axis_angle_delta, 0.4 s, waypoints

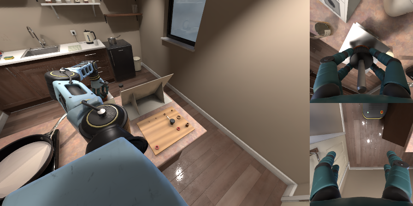R 485 -240 1285, 0 0 -100, 0 100 0, 112, tips 19 -66 131, 19 66 131, -19 66 131, -19 -66 131. L 78 782 1078, 0 0 -100, -77 -64 0, 33, tips 19 24 131, 19 -25 130, -19 -24 131, -19 25 131. Base. Head 58 45. Camera 95 71 1581, 38 60 -71, 85 -53 0

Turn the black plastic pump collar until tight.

right position: 0.0 0.0 0.0; rotation: 0.68 -0.73 -0.01 0.1
left position: 0.0 0.0 -0.1; rotation: 0.04 0.01 -1.00 0.6; gripper: 4.8; thumb: 0.0 0.9 0.0; index: 0.0 -0.9 0.0; middle: 0.0 -1.0 0.0; ring: 0.0 0.9 0.0
base: 0.0 0.0 0.0
head: -0.1 0.0
